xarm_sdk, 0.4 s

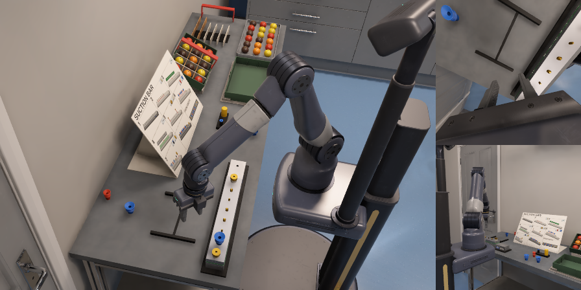R 409 299 137, 7 0 -100, -70 -72 -5, 45. Base. Camera 204 1053 1213, 13 -70 -71, -97 -22 5
arm.set_servo_cartesian([409.0, 299.3, 137.3, -177.0, -2.8, -44.3])
arm.set_gripper_position(350)
base.move(0.0, 0.0, 0.0)

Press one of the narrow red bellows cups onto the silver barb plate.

arm.set_servo_cartesian([504.0, 272.3, 132.4, -175.5, -7.1, -31.8])
base.move(0.0, 0.2, 0.0)
